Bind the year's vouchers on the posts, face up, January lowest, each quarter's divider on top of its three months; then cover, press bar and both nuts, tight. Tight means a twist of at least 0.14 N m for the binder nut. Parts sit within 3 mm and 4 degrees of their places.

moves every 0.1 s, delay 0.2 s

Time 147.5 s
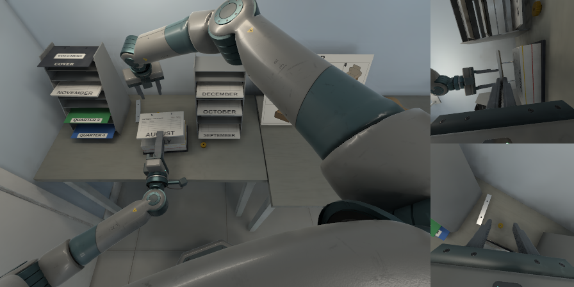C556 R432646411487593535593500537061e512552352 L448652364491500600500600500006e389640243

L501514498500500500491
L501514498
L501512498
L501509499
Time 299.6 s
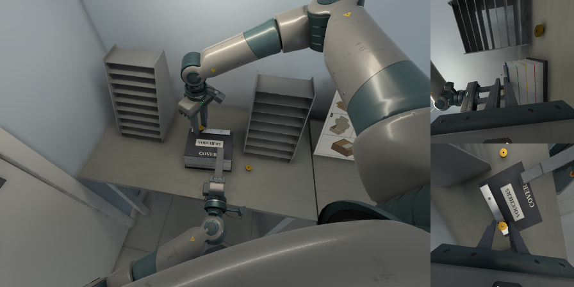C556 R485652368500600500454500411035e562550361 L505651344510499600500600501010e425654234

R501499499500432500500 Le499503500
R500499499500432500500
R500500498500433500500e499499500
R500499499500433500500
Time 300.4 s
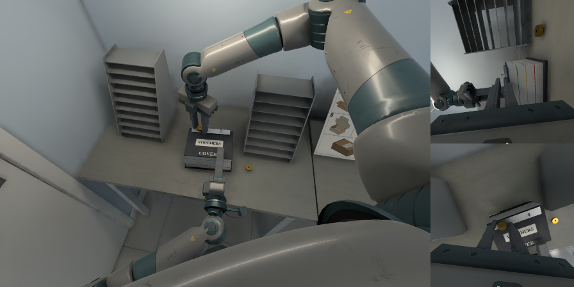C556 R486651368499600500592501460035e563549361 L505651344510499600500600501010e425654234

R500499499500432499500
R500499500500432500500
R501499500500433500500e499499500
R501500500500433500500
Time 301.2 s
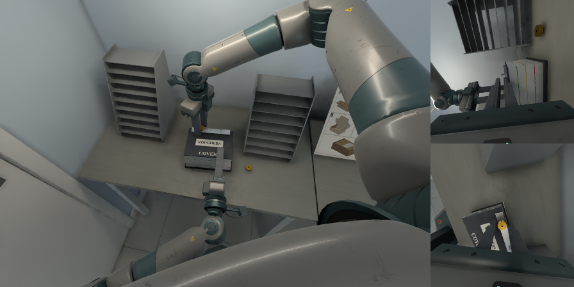C556 R486651368500600500543500590035e562547361 L505651344510499600500600501010e425654234

R500499499500499500495
hold
hold
hold
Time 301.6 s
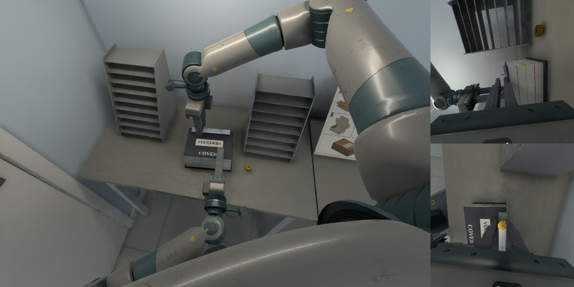C556 R486651368500600500524500597035e563547361 L505651344510499600500600501010e425654234

hold
hold
R500500499500500500495
hold
R500500499500500500495
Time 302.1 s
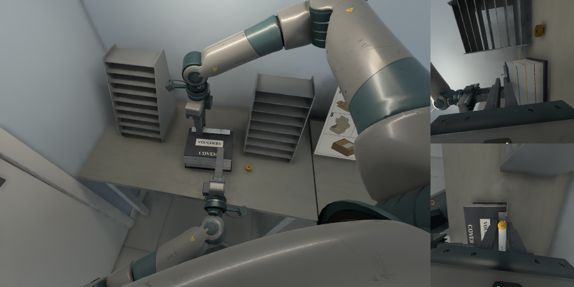C556 R486651368500600500524500597030e563547361 L505651344510499600500600501010e425654234

hold
R500499499500504500500
R500499499500523500500e497499500
R499499499500544500500
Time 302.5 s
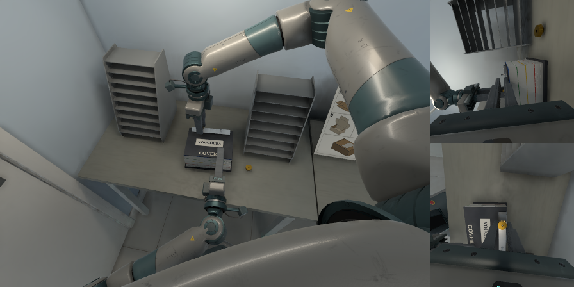C556 R486651368500600500524500597024e563548361 L505651344510499600500600501010e425654234

R499499499500560500500
R499499499500566500500
R499499499500567500500e498501500
R499499499500568500500 Le500496499
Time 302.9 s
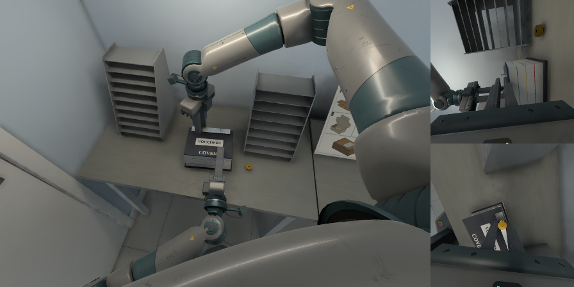C556 R486650368500600500562500578024e562546361 L505650344510499600500600501010e425654234

R499499500500568500500
R499499500500568500500
R500499500500567500500
R500499499500567500505
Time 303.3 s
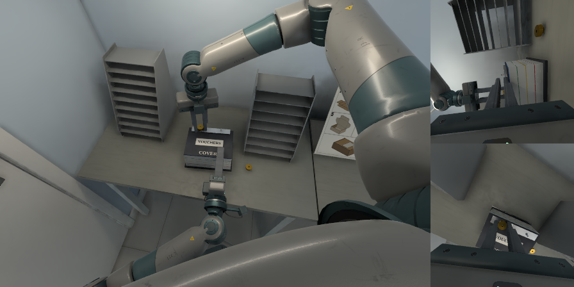C556 R486651368500600500600500508024e562547361 L505650344510499600500600501010e425654234

R500499499500567500500
R500499499500568500500e500502500
R500499500500568500505
R500499500500568500500
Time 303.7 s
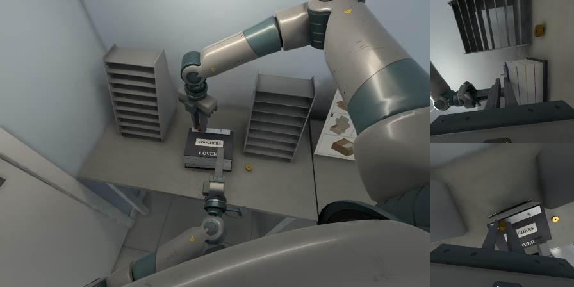C556 R486651368500600500574500432023e562548361 L505651344510499600500600501010e425654234

R500499500500567500500e500501500
R500499500500567500500
R500499500500567500500
R501499500500568500500
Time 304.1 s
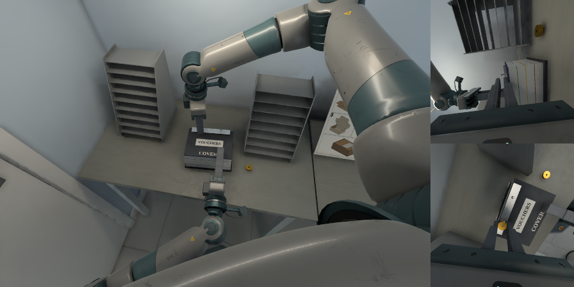C556 R485652368500600500490500400023e562549361 L505651344510499600500600501010e425654234

R501499500500568500500e500501500
R501499500500568500500
R501499500500568500500
R501499500500568499505
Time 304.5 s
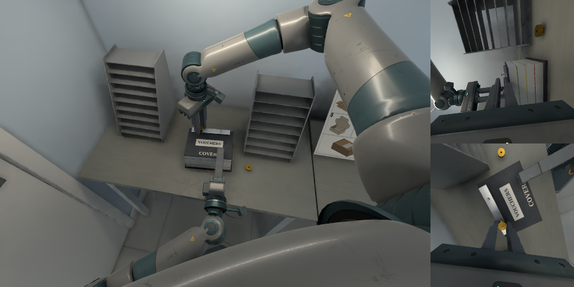C556 R485652368500600500427500431023e563550361 L505651344510499600500600501010e425654234

R501499500500568499505e499501500
R501499499500568499500 Le499503501
R501499499501568500505
R501499498501568500505e500502500
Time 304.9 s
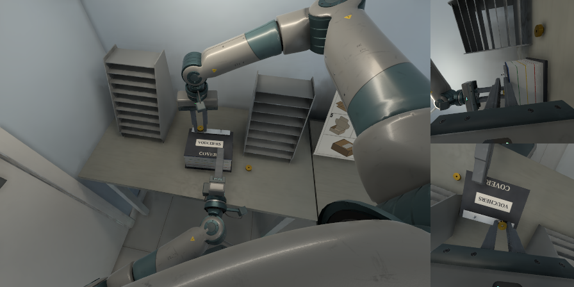C556 R486652369500600500400500507023e564551361 L505651344510499600500600501010e425654234

R501499499500568500500
R501499498499564500500
R500499498499545500505
R500499499500523500505
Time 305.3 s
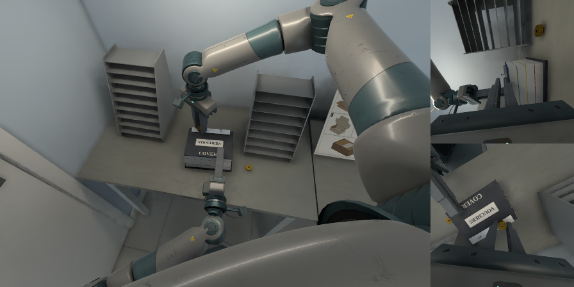C556 R486651369500600501437499578023e564551361 L505651344510499600500600501010e425654234

hold
hold
hold
hold
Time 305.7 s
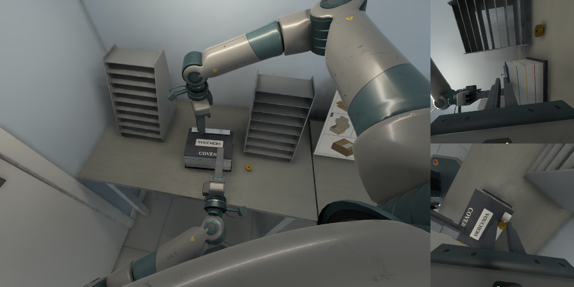C556 R486651368500600500472500596024e564552361 L505651344510499600500600501010e425654234

hold
R500500499500500500514
R500500499500500500511
hold
R500499499
R500499499500488500500e497497500
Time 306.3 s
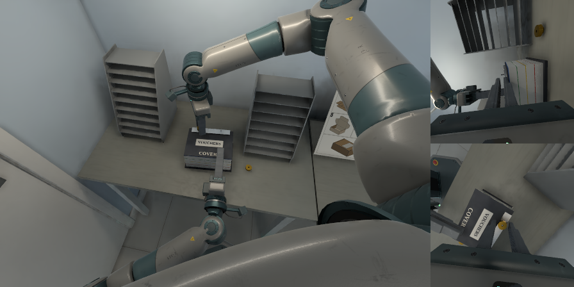C556 R486652368500600500472500596035e564552361 L505651344510499600500600501010e425654234

R500499499500466500500 Le500501500
R499499499501447500500e496496500
R499500499501436500500 Le499507500
R498497500500433500500e496496500
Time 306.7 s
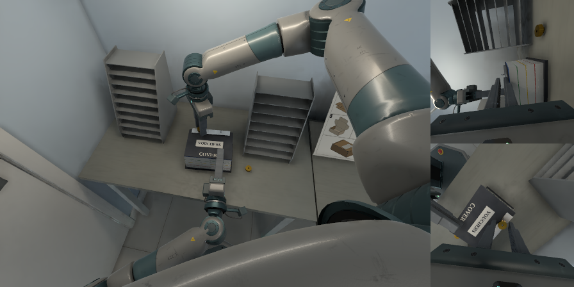C556 R486653369500600500451500587035e564552361 L505652344510499600500600501010e425654234

R499500499500432500500 Le499507501
R499498500500433500500e497496500
R499500499500433500500 Le499507501
R498498500500433500500e496496500
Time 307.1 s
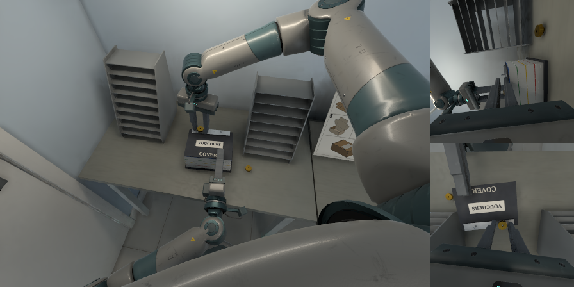C556 R486652368500600500401500514035e564552361 L505652344510499600500600501009e425654234

R499500499500432500500
R499498499501432500500
R500499499500433500500
R500499498500433500500e498498500
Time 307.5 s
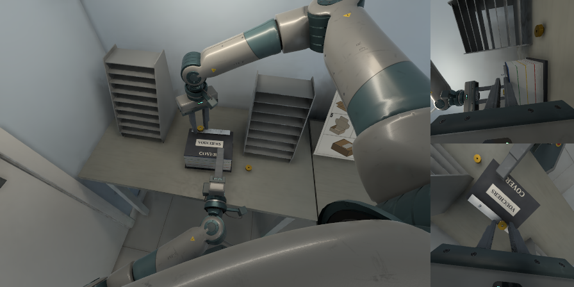C556 R485652369500600500416500445035e563550361 L505651344510499600500600501010e425655234

R499499499500433500500 Le499504500
R499499498500432500500e498497500
R500500498500432500500
R500499498500433500500
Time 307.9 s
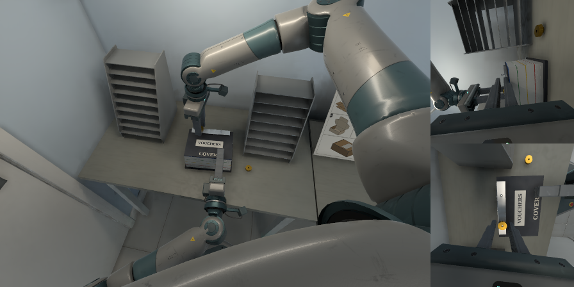C556 R485652368500600500483500402035e562549361 L505651344510499600500600501010e425654234

R501500499500433500500e499499500
R501499499500433500500
R500499499500432500500
R500499498500432500500
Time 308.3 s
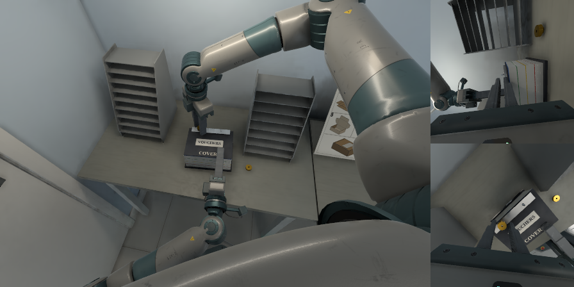C556 R486651368500600500560500420035e562549361 L505651344510499600500600501010e425654234

R501499499500433500500e498498500
R501499499500433500500
R501499500500433500500
R500499499500432500500
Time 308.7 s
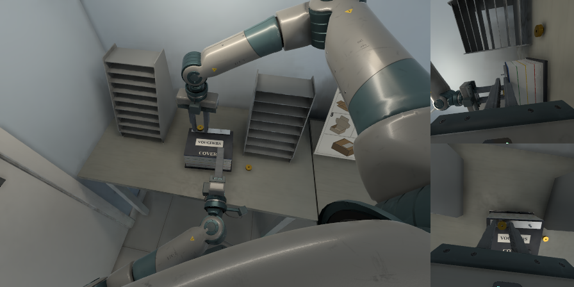C556 R486651368499600500600501500035e563547361 L505650344510499600500600501010e425654234

R500499500501432500500e498499500
R500499500501433500500
R500499500501433500500
R501499499500445499500
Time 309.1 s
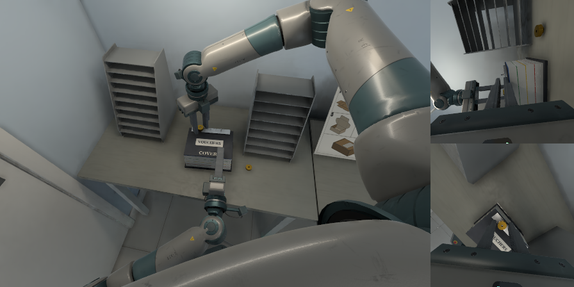C556 R486651368499600500575501567035e563547361 L505650344510499600500600501010e425654234

R501500499500466499500
hold
hold
R499499500500500500495
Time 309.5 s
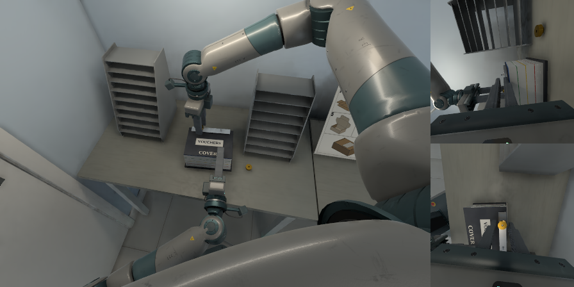C556 R486650368500600500525500597035e563547361 L505650344510499600500600501010e425654234

hold
R499499499500500500495
R500499499
R500499499500500500495
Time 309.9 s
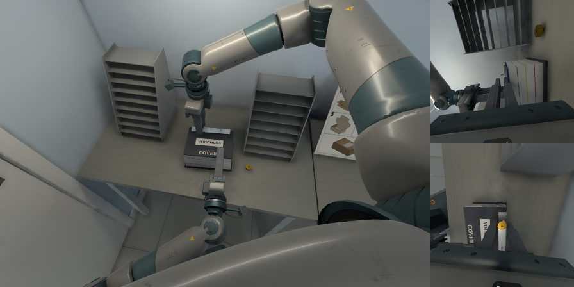C556 R486650368500600500524500597025e562547361 L505650344510499600500600501010e425654234

hold
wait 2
R500499499500513500495e499498500
R500499499500535500500
R500499499501554500500
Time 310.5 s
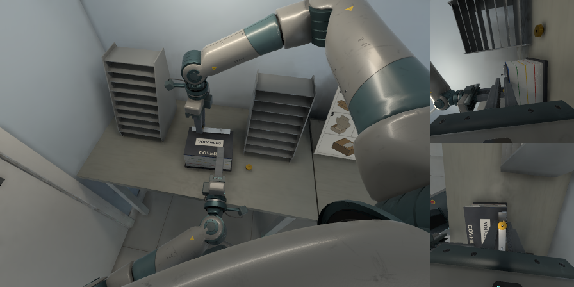C556 R486650368500600500524500597024e562547361 L505650344510499600500600501010e425654234

R500499499501564500505
R499499499500567500500e499501500
R499500499500568500500 Le500497500
R499500499500568500500
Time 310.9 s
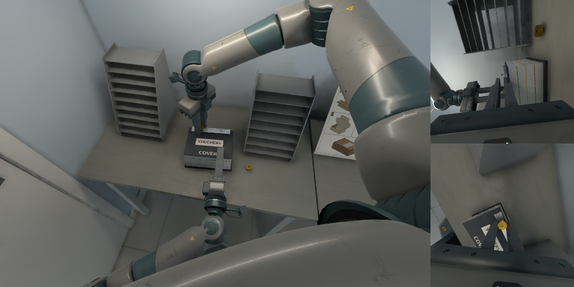C556 R486650368500600500577500564023e562547361 L505650344510499600500600501010e425655234

R499499499500568500500
R499500499500568501500
R500499499500567500505
R500499500500568500500e499502500
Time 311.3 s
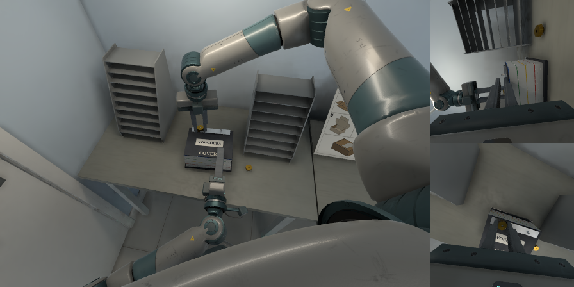C556 R486651368500600500600500498024e562547361 L505651344510499600500600501010e425654234

R500499500500568500505
R500499500500568500500
R500499500500567500505
R500499500500568500505e499501500
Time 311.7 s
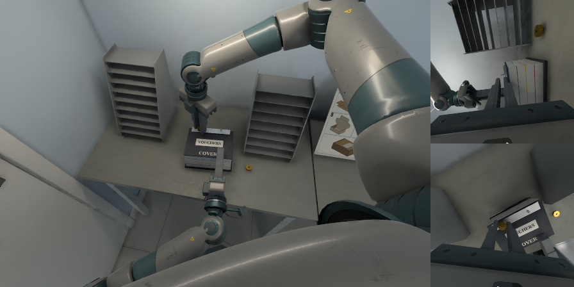C556 R485651368500600500558500419024e562548361 L505650344510499600500600501010e425654234

R500499500500568500500
R499499500501568500500
R500499500501567500505
R500500500500568500505e500502500
